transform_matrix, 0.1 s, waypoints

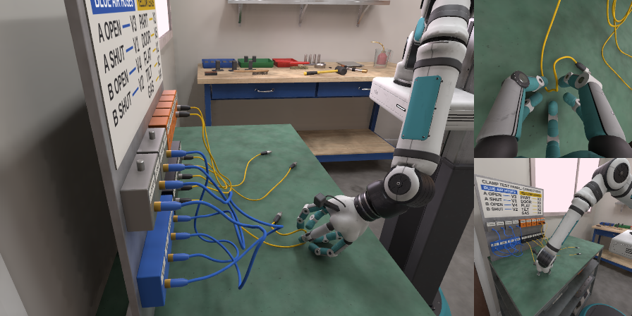R 464 425 31, 59 -32 -74, -65 -73 -21, 38, tips 0 -28 146, 26 -8 147, 16 22 146, -16 22 147, -26 -9 147. Base. Camera 638 1001 520, 1 -90 -45, -100 -1 1
matrix: 0.473 -0.654 0.590 0.464 -0.605 -0.728 -0.322 0.425 0.640 -0.205 -0.740 0.031; gripper: 0.038; thumb: 0.000 -0.028 0.146; index: 0.026 -0.008 0.147; middle: 0.016 0.022 0.146; ring: -0.016 0.022 0.147; little: -0.026 -0.009 0.147
base: 0.000 0.000 0.000

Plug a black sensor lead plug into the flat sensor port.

matrix: 0.476 -0.652 0.591 0.464 -0.604 -0.730 -0.319 0.424 0.639 -0.205 -0.741 0.031; gripper: 0.042; thumb: 0.000 -0.030 0.146; index: 0.029 -0.009 0.147; middle: 0.018 0.024 0.146; ring: -0.018 0.024 0.147; little: -0.028 -0.009 0.147
base: 0.000 0.000 -0.001
